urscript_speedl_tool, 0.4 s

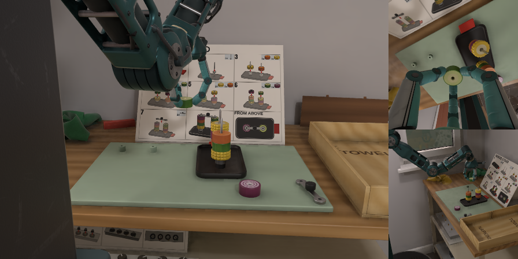R -22 172 835, 0 100 0, 54 0 -84, 33, tips 0 -25 152, 21 12 152, -22 13 152. Camera 331, 0 28 96, 100 0 0

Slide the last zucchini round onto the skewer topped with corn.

speedl(in_tool([0.105, 0.056, -0.020, 0.00, -0.01, 0.10]), a=5)
rq_move(223)
set_thumb([0.000, 0.000, 0.000])
set_index([0.000, 0.000, 0.000])
set_middle([0.000, 0.000, 0.000])
